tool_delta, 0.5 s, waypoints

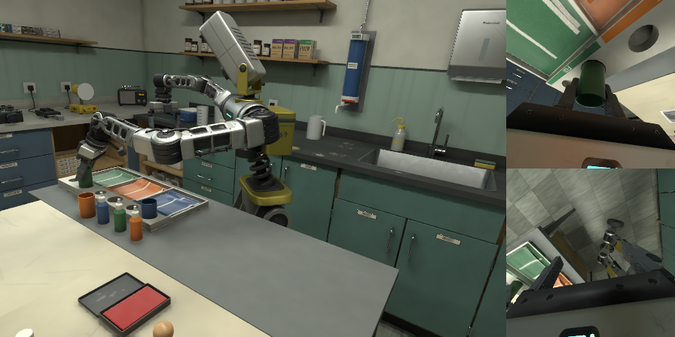R -368 303 1389, 6 100 -6, 76 0 65, 109. L -552 400 1022, -42 91 0, 2 0 -100, 43. Base. Camera 466, 2 31 95, 100 -7 0

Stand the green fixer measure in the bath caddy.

R500500500 L503500504500500500495 B500500500
